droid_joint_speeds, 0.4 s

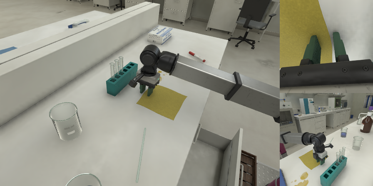R joints -12 101 185 213 0 -101 104, 840 195 13, 0 1 -100, 100 -3 0, 28. Camera 596 763 512, 34 -69 -64, -88 -48 5

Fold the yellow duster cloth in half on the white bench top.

[0.00, -0.01, 0.000, 0.000, -0.01, 0.00, 0.00, 1.00]
